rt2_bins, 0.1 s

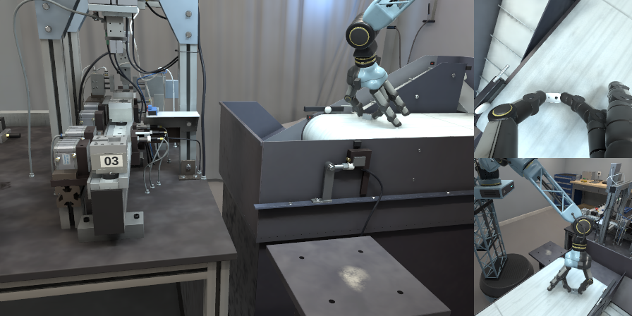R 643 -697 250, -7 -43 -90, -99 17 0, 25, tips 0 -25 175, 30 108 170, 0 23 178, -30 106 171. Camera 370 577 484, 49 -81 -32, -85 -53 4

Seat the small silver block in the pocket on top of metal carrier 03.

0 128 130 138 128 128 128 237 128 128 128 128 128 128 128 128 128 128 127 129
